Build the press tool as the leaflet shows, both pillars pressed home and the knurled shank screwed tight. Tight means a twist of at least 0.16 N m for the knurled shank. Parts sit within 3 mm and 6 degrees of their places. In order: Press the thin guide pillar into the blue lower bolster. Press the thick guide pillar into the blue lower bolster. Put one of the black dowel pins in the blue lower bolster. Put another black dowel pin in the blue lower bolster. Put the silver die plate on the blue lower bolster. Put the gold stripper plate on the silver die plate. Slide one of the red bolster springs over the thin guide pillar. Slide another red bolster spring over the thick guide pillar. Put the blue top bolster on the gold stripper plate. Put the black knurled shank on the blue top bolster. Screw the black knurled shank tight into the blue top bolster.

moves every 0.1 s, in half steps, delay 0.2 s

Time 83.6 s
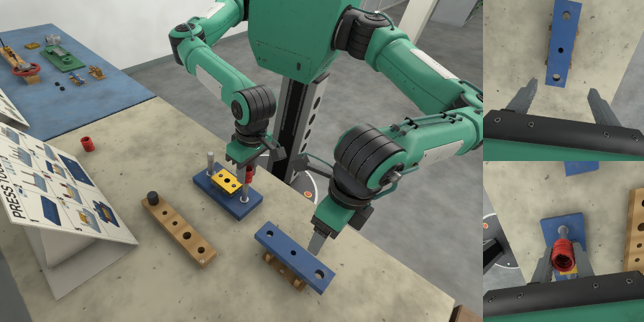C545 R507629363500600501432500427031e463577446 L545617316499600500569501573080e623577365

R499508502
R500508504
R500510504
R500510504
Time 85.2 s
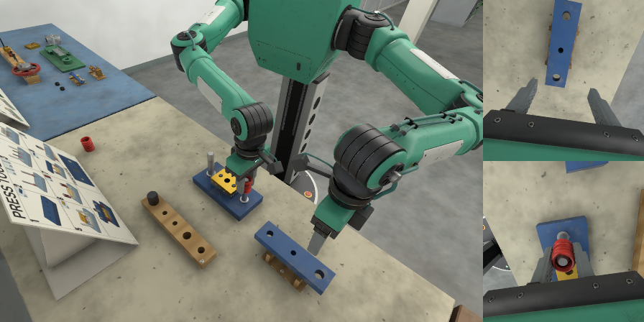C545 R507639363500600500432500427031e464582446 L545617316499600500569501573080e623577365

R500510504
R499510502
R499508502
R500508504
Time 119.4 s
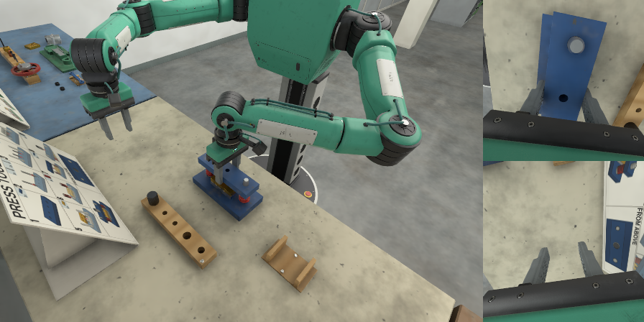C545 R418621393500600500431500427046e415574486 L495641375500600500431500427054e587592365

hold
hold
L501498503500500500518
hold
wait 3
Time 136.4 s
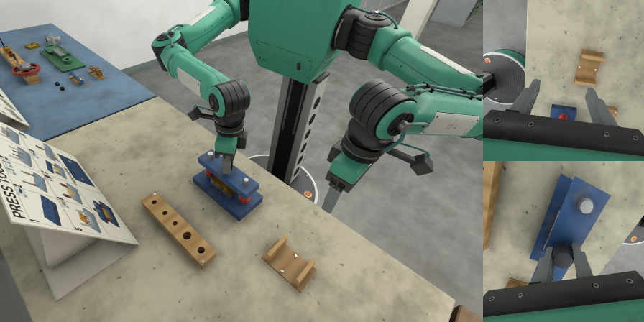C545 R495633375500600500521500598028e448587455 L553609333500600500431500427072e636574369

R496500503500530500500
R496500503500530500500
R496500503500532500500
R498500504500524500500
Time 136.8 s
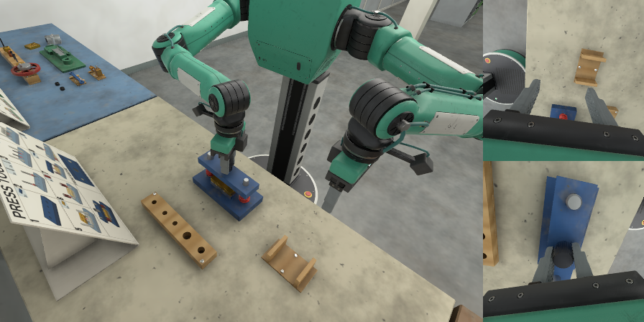C545 R495633375500600500543500590028e448588455 L553609333500600500431500427072e636574369

hold
R498500504500502500500
hold
hold
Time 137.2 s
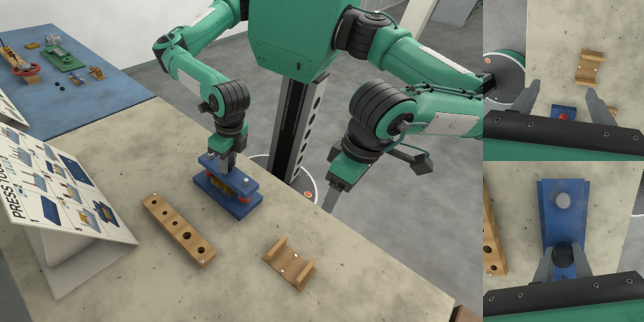C545 R495633375500600500555500584028e448588455 L553609333500600500431500427072e636574369

R500498504500500500515
hold
hold
hold
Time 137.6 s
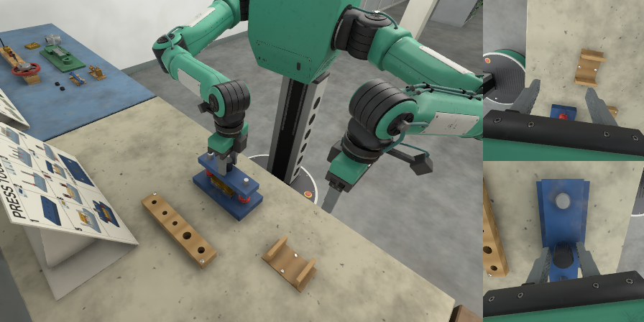C545 R495633375500600500555500583043e448588455 L553609333500600500431500427072e636574369

hold
hold
R499498502
hold
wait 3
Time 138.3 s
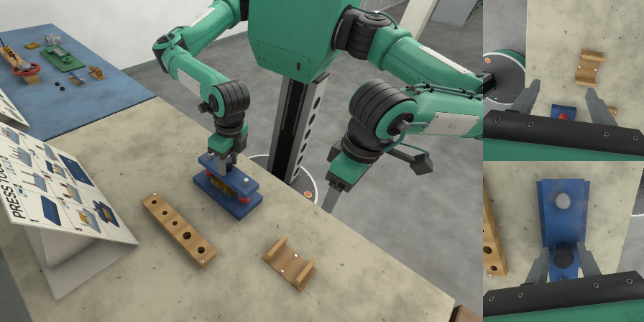C545 R495633375500600500555500583043e448588455 L553609333500600500431500427072e637574369

R500498504500486500500
R500498504500462500500
R498498504500444500500
R499496502498440499500
R499496502498440499500
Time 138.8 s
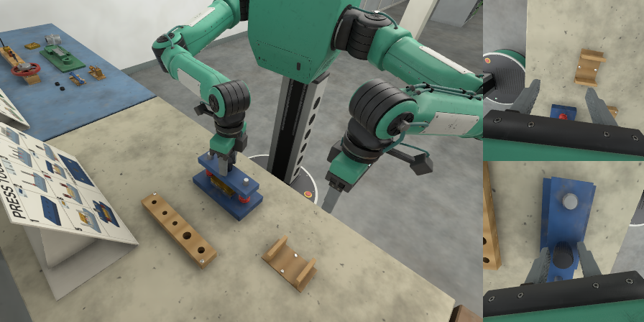C545 R495633375500600500532500595043e448587455 L553609333500600500431500427072e637574369

R500498504500440500500
R500498504500438500500
R500498504500440500500
R498498504500440500500
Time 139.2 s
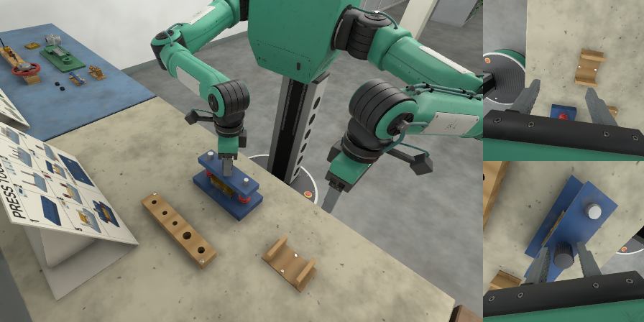C545 R495633375500600500486500599043e447585455 L553609333500600500431500427072e637574369

R499498502500440500500
R499498502500440500500
R501498503498440499500
R500498504498438499500
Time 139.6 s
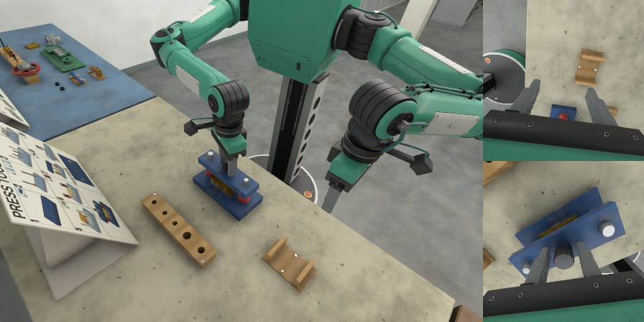C545 R495633375500600501444499583043e447584455 L553609333500600500431500427072e637574369

R500498504500438500500
R500498504500440500500
R501498503500440500500
R501498503500440500500
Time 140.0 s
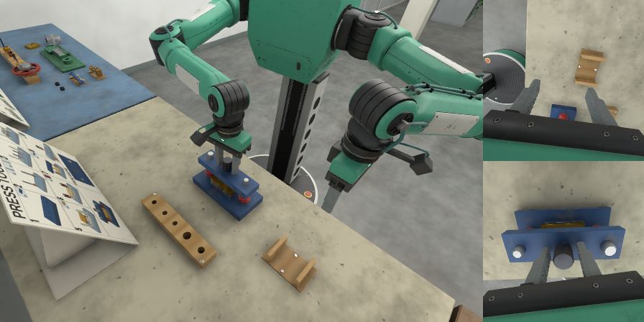C545 R495633375500600501412500548043e446582455 L553609333500600500431500427072e637574369

R501496503500440500500
R498496504498440499500
R498498504498440499500
R500498504500440500500
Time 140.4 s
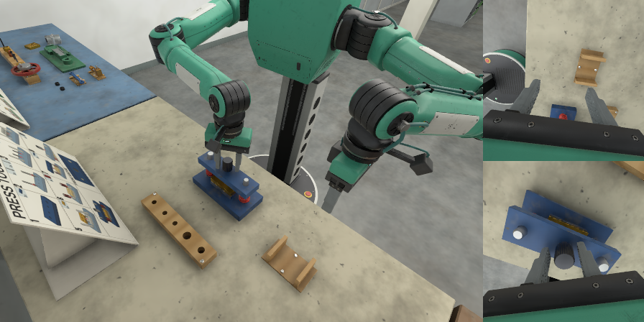C545 R495633375500600500400500504043e446581455 L553609333500600500431500427072e637574369

R501498503500438500500
R499498502500438500500
R498498504500440500500
R498498504500440500500
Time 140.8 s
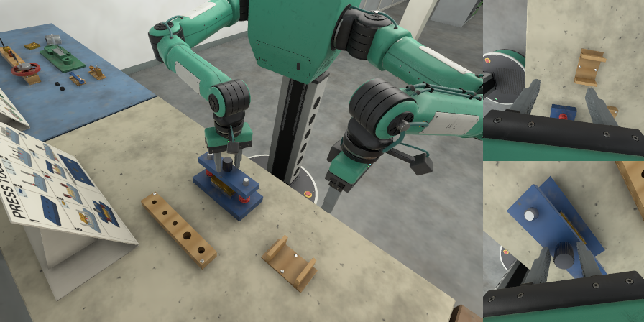C545 R495633375500600501409500458043e446579455 L553609333500600500431500427072e637574369

R500498504498440499500
R501498503498440499500
R499498502500454500500
R499498502500478500500
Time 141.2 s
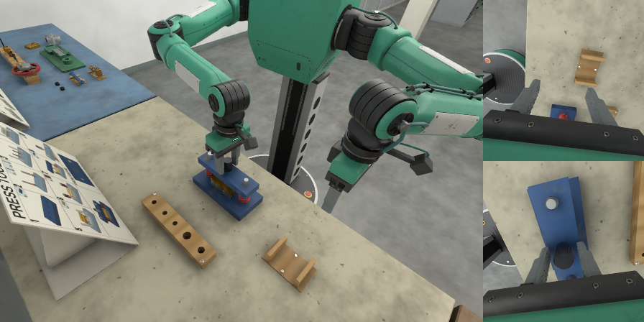C545 R495633375500600500437500422043e446578455 L553609333500600500431500427072e637574369

hold
R500498504
hold
hold
hold
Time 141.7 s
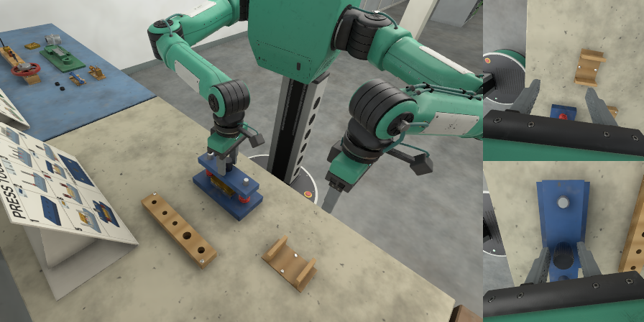C545 R495633375500600500445500417043e446578455 L553609333500600500431500427072e637574369

hold
R501498503500500500496
hold
R500498504500500500496
hold
R499498502500500500496
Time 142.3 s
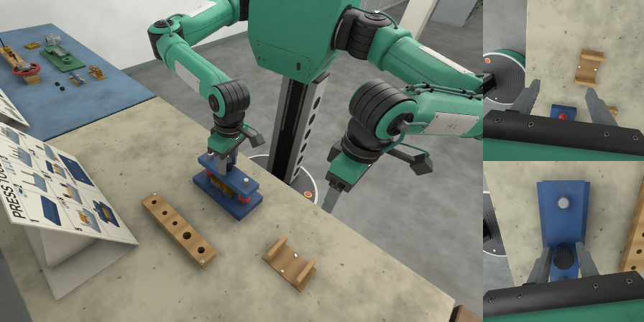C545 R495633375500600500445500417035e446578455 L553609333500600500431500427072e637574369

hold
R501496503500500500496
R500496504
R500496504500500500496
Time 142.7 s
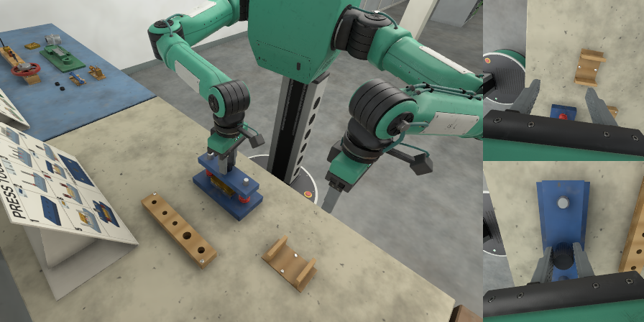C545 R495633375500600500445500417028e446578455 L553609333500600500431500427072e637574369

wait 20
R501496503500518500500
R501496503500550500500
R500496504500570500500
R498496504499576502500
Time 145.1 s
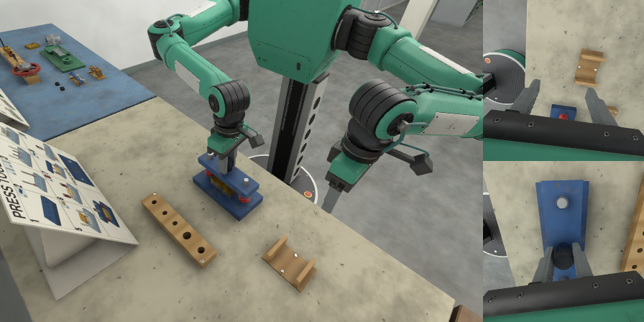C545 R495633375500600500436500423028e446578455 L553609333500600500431500427072e637574369

R498496504499578502500
R498496504500580500500
R498496504500580500500
R500496504499578502500
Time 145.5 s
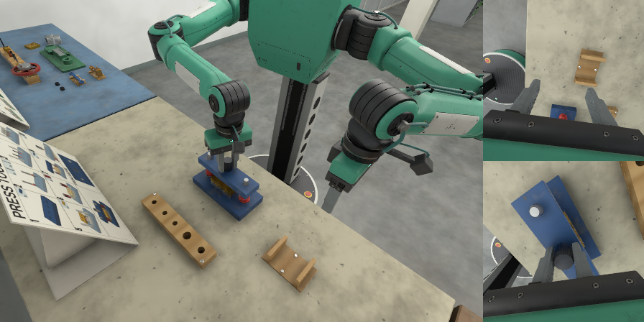C545 R495633375500600500404500471028e446579455 L553609333500600500431500427072e637574369

R500496504499578502500
R498496504500578500500
R498496504500578500500
R500496504500578500500
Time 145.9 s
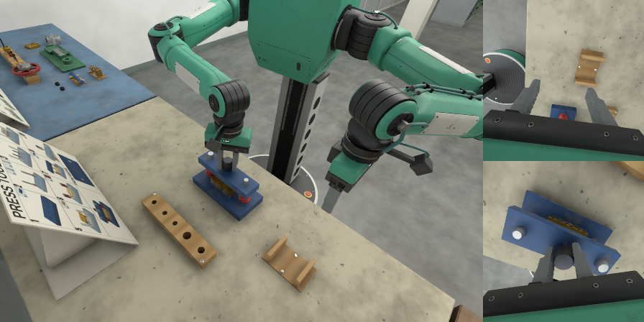C545 R495633375500600500405500530028e446581455 L553609333500600500431500427072e637574369

R500496504500578500500
R500496504500578500500
R501496503500578500500
R501496503500578500500
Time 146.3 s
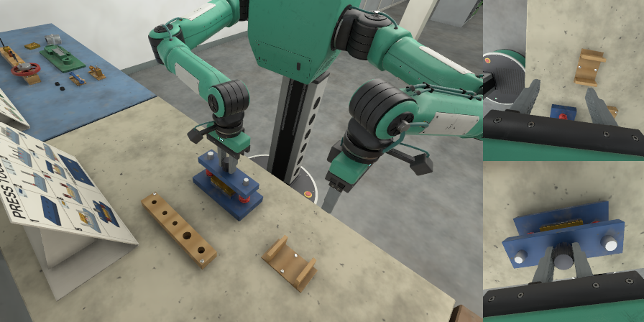C545 R495633375500600500438500578028e446582455 L553609333500600500431500427072e637574369

R500496504500578500500
R500496504500578500500
R500496504500578500500
R501496503500578500500
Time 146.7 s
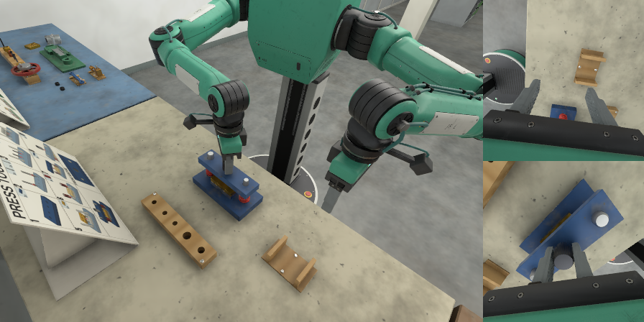C545 R495633375500600500493500600028e446583456 L553609333500600500431500427072e637574369

R501496503500578500500
R501496503500562500500
R500496504500530500500
hold
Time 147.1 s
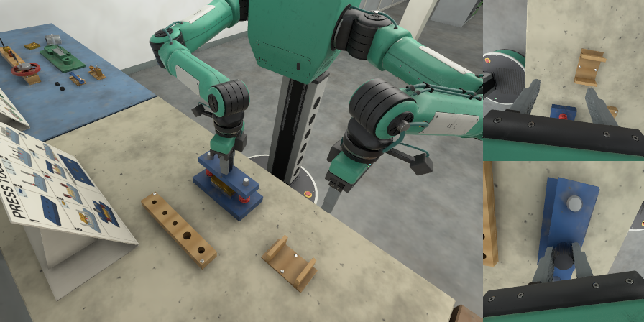C545 R495633375500600500549500587028e447585456 L553609333500600500431500427072e637574369

hold
hold
R500498504500500500515
hold
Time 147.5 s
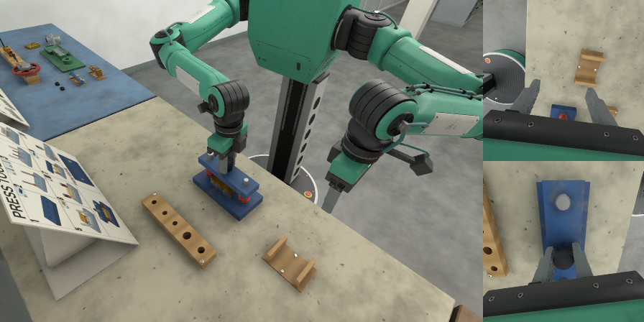C545 R495633375500600500555500583028e446585456 L553609333500600500431500427072e637574369

hold
hold
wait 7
R499498502500486500500
R499498502500462500500
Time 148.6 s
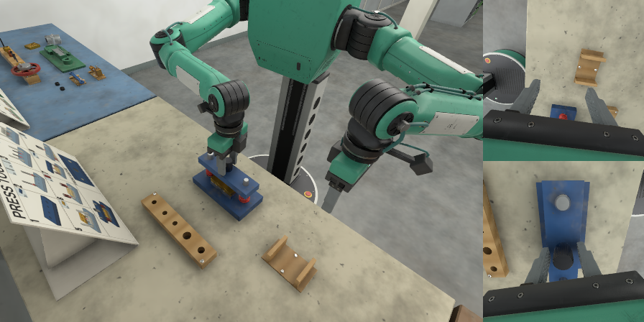C545 R495633376500600500555500583043e446585456 L553609333500600500431500427072e637574369

R501496503500444500500
R501496503498440499500
R499498502498440499500
R498498504500440500500
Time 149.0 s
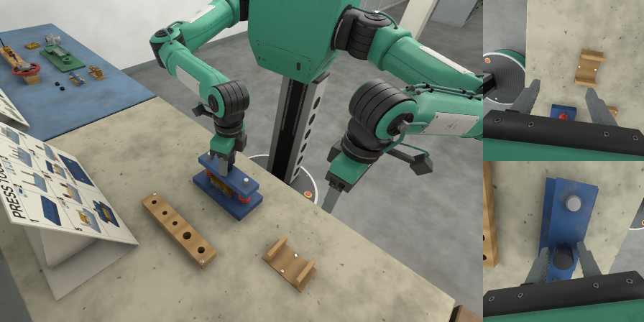C545 R495633375500600500527500596043e446584456 L553609333500600500431500427072e637574369

R500498504500440500500
R501498503500440500500
R499498502500438500500
R499498502500440500500
